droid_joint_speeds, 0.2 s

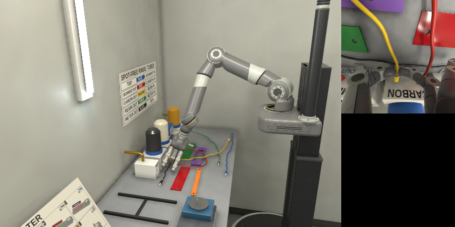R joints 16 60 33 111 -121 32 6, 637 109 829, 39 2 -92, -4 100 1, 5, tips 0 -18 158, 30 123 158, 0 10 161, -30 125 157. Torso joints 864. Base. Camera 229 1478 1570, 27 -91 -30, -96 -28 -3

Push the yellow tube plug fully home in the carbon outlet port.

[0.00, 0.00, 0.00, -0.01, 0.02, 0.00, -0.02, 1.00, 0.000, 0.000, 0.000, 0.000, 0.000, 0.000, 0.000, -0.014, -0.003, 0.000, 0.000, 0.000, 0.000, 0.000, 0.000, 0.00]
